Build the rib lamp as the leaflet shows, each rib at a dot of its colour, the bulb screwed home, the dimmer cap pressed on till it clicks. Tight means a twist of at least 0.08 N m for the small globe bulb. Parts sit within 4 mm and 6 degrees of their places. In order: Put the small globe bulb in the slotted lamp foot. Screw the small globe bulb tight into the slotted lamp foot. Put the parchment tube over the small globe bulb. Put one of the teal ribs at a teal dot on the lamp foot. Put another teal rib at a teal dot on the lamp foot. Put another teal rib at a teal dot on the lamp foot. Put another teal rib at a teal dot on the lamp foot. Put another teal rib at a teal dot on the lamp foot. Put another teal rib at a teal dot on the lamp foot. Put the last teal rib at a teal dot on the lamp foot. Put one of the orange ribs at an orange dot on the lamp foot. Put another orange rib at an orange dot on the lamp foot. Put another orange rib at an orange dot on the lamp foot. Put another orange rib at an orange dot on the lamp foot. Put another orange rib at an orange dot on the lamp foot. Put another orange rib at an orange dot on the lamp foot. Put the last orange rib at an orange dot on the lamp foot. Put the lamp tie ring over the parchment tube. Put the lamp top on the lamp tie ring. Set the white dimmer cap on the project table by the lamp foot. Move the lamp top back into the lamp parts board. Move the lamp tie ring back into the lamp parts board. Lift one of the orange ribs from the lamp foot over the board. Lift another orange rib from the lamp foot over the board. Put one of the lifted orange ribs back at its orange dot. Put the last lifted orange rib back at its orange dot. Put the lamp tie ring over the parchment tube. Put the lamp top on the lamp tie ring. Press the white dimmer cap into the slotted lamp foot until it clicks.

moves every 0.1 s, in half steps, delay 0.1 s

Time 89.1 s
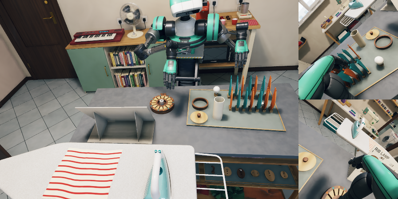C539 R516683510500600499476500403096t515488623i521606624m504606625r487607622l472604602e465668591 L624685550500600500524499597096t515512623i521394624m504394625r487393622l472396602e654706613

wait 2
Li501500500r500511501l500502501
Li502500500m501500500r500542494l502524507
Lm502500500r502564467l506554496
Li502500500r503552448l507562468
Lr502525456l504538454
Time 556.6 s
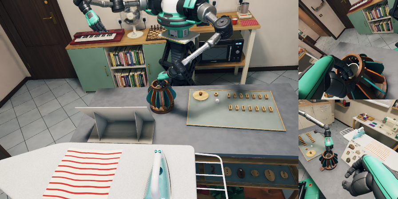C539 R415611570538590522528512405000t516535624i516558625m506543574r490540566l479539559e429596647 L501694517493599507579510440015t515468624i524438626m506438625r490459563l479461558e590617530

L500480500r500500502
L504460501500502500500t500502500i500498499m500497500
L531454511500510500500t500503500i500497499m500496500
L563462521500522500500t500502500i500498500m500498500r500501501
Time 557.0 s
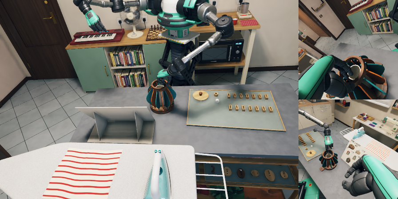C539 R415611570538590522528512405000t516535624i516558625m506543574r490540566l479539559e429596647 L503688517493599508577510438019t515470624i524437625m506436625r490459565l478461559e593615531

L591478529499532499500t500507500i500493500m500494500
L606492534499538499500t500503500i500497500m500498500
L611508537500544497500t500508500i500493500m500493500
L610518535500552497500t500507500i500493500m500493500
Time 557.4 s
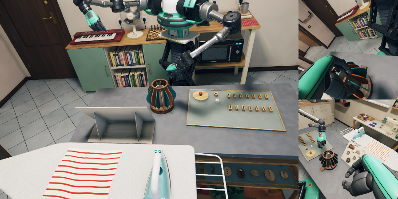C539 R415611570538590522528512405000t516535624i516558625m506543574r490540566l479539559e429596647 L523686524495600507559508420029t515475624i524431625m506431625r490460566l478461559e605613536

L607532535499558499500t500507500m500493500
L604542536497564497500
L603550534497568497500
L598556533497570500500
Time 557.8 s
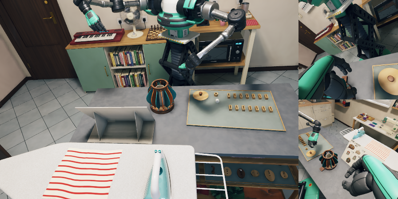C539 R415611570538590522528512405000t516535624i516558625m506543574r490540566l479539559e429596647 L545694531499600505520505402042t515482624i524425625m506425625r490460566l478461559e611612540

L594566532497572500500
L586574529496576499500
L567586522497578500500
L547592517496574502500
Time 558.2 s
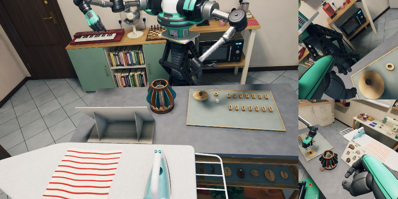C539 R415611570538590522528512405000t516535624i516558625m506543574r490540566l479539559e429596647 L562709537501600502469502405042t515482624i524425625m506425625r490460566l478461559e611614540

L526584511496560502500e463524478
L510564504499544501500e460520478
L501534499499524501500
hold
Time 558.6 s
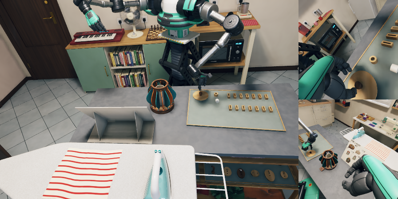C539 R415611570538590522528512405000t516535624i516558625m506543574r490540566l479539559e429596647 L565723538500600500439500420042t515482624i524425625m506424625r490460566l478461559e604618536

hold
hold
hold
hold
L497516500
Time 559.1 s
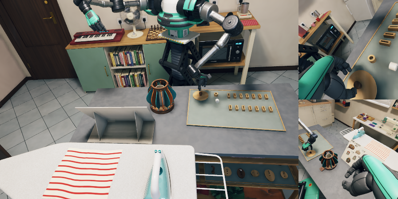C539 R415611570538590522528512405000t516535624i516558625m506543574r490540566l479539559e429596647 L565723538500600500439500421042t515482624i524425625m506424625r490460566l478461559e604618537

L494532497
L494542497
L496544499
L499544499500500500500
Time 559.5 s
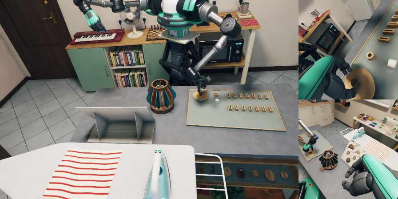C539 R415611570538590522528512405000t516535624i516558625m506543574r490540566l479539559e429596647 L564729538500600500439500420042t515482624i524425625m506425625r490460566l478461559e599622535

L499538499
L500524500
hold
hold
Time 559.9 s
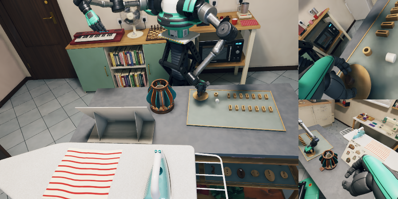C539 R415611570538590522528512405000t516535624i516558625m506543574r490540566l479539559e429596647 L564736538500600500439500420042t515482624i524425625m506424625r490460566l478461559e596625534

Lt500496500i500502500m500503500
Lt500494500i500504500m500505500
Lt500494500i500504500m500505500
Lt500495500i500504500m500505500
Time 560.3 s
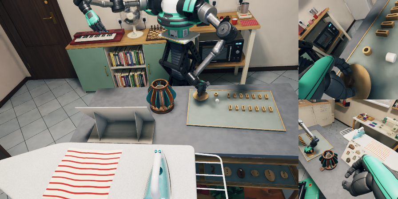C539 R415611570538590522528512405000t516535624i516558625m506543574r490540566l479539559e429596647 L564736538500600500439500420035t515478624i524428625m506428625r490460566l478461559e596625534

Lt500496500i500504500m500505500
Lt500496500i500504500m500505500
Lt500496500i500504500m500505500
Lt500495500i500504500m500505500
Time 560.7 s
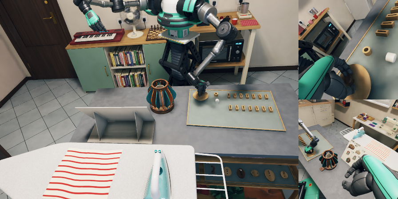C539 R415611570538590522528512405000t516535624i516558625m506543574r490540566l479539559e429596647 L564736538500600500439500420023t515472625i524433625m506435625r490460566l478461559e596625534

Li500504500m500505500
Lt500500499i500504500m500505500
Li500505500m500500499
Lt500501500i500505500m500499499
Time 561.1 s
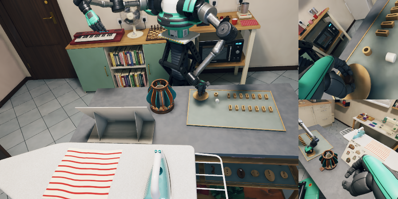C539 R415611570538590522528512405000t516535624i516558625m506543574r490540566l479539559e429596647 L564736538500600500439500420018t515471624i524437625m506438626r490460566l478461559e596625534

Li500505500
Lt500501500i500505500
Lt500497500i499501500m500501500
L500494500t501493498i499501499m500502499r500499498l501499499
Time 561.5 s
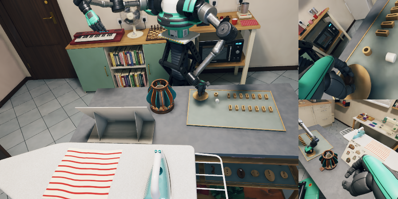C539 R415611570538590522528512405000t516535624i516558625m506543574r490540566l479539559e429596647 L564736538500600500439500420018t515472624i524443626m506437625r490460566l478461559e596625534

L500472500r500500497l501499498
L500446500500498500500t500493498i500503499m500503499l501500497
L500416500500494500500t500495499m500504499r500500497l500500498
L499396501500488500500t500495499i499504499m500505499r500500497l500500498
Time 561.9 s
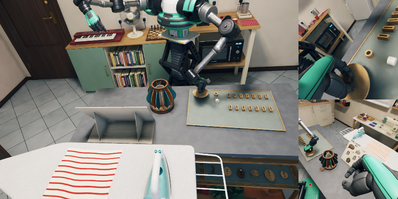C539 R415611570538590522528512405000t516535624i516558625m506543574r490540566l479539559e429596647 L564726538500600500441500419012t515468623i524443625m506438625r490460563l479461557e602620536

L493386499499486499500t500494499r500500497l500500498
L483388498500484497500t500493498i499503499m500505498r500500497l501499498
L462394494501482499500t500492498m500505498l501499498
L442404489501480499500i500503499r500499497l500499498
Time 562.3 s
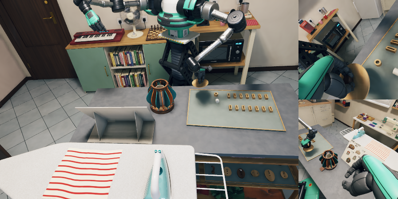C539 R416611570538590522528512405000t516535624i516558625m506543574r490540566l479539559e429596647 L560703537500600500450500413011t515467623i523444625m506439625r490460560l479460554e611613540

L422418486501480499500t500492498i500504499m500506498l500500498
L408430484501480499500r500499498l500499498
L401436483500480500500
L399442481500480500500e435494466
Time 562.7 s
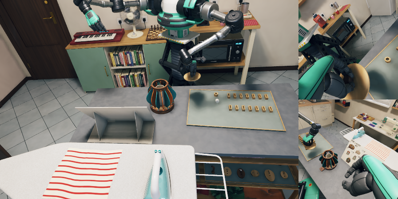C539 R415611570538590522528512405000t516535624i516558625m506543574r490540566l479539559e429596647 L543688534500600500463500407010t515467624i524445625m507439625r490459557l479459552e603613535

L396452481500480500500t499491498m499507498r500499499l500499499
L391462479499482501500
L388476482499482501500
L386488480499484501500m500507497r499499499
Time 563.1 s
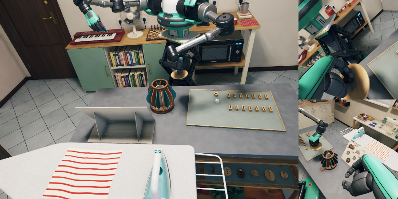C539 R415611570538590522528512405000t516535624i516558625m506543574r490540566l479539559e429596647 L521680530500600500476501403010t515467624i524445625m506439626r490458556l478458551e587613529

L386500480500486500500
L388510482500486500500
L402516484497488500500
L422516486496492502500
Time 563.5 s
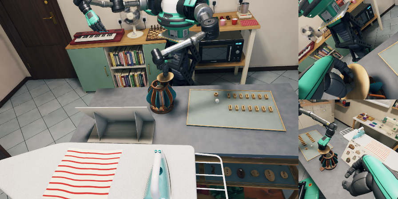C539 R415611570538590522528512405000t516535624i516558625m506543574r490540566l479539559e429596647 L500680526501600501485502401010t515467624i524445625m506439625r490458556l478458551e571615527

L457510493497496503500
L486504498
hold
Lm499508496r500499500
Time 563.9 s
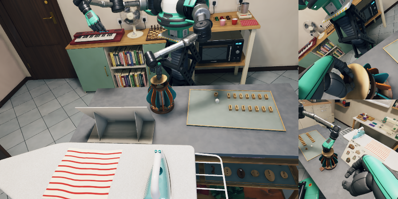C539 R415611570538590522528512405000t516535624i516558625m506543574r490540566l479539559e429596647 L492682525500600500487500401010t515467624i524445625m506439625r490457556l478458551e561616527

hold
hold
L501512501503500506500
L504522501504500510500
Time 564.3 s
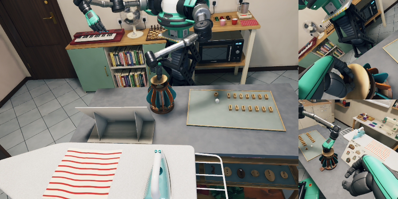C539 R415611570538590522528512405000t516535624i516558625m506543574r490540566l479539559e429596647 L492683525499600501487501401009t515467624i524446625m505439625r490457556l478458551e561617527

L507528501506500511500
L504526501506500508500
L503528500
L500526500501500501500
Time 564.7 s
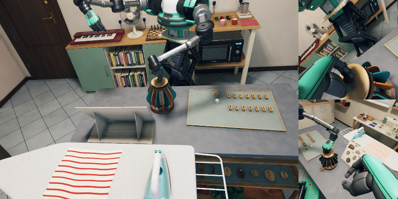C539 R415611570538590522528512405000t516535624i516558625m506543574r490540566l479539559e429596647 L493689525493600504487503401009t515467624i524446625m505439625r490457556l478458551e563620528

L499516501
L500504503
hold
hold
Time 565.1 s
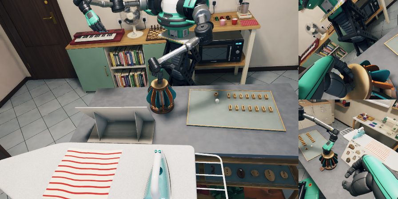C539 R415611570538590522528512405000t516535624i516558625m506543574r490540566l479539559e429596647 L493691525493600504487503401009t515467624i524446625m505439625r490457556l478458551e563620528

hold
Lt499495499i500501500m500505498
Lt500499500i500501500m500501500
Lt500501500i500499500m500499500
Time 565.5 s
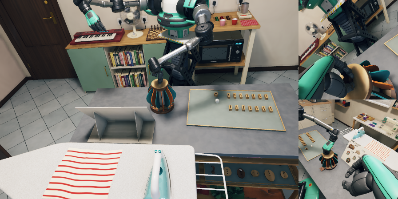C539 R415611570538590522528512405000t516535624i516558625m506543574r490540566l479539559e429596647 L493691525493600504487503401010t515467624i524445625m505439625r490457556l478458551e563620528

L500502500t500502500i500498500m500498500
Lt500502500i500497500m500498500
Lt500503500i500497500m500498500
Lt500509500i500489500m500493500r500502502l500501502
Lt500514500i500486500m500491499r500503504l500501503
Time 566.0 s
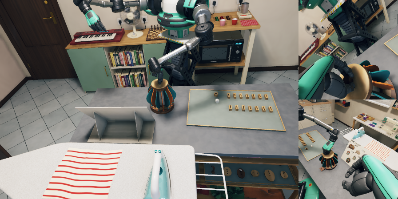C539 R415611570538590522528512405000t516535624i516558625m506543574r490540566l479539559e429596647 L493691525493600504487503401014t515469624i524443625m505436626r490457556l478458551e563620528

Lt500515501m501493500r500502507l501502506
Lt500513501l500501503
L501502499t500510500i500497500r500500503l501502504
Lt501507500r500500502l501501503
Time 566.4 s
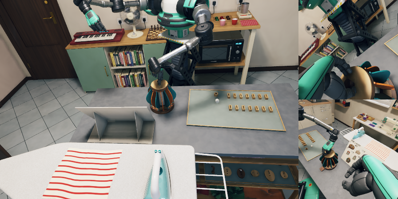C539 R415611570538590522528512405000t516535624i516558625m506543574r490540566l479539559e429596647 L493691525493600504487503401038t515482624i524429625m506428625r490459563l478460556e563620528

L500496497r500500502l501501503
L500478497t501502501r500500502
L500460500t500498501r500500502l500500501
L500450500t500493501e511474497
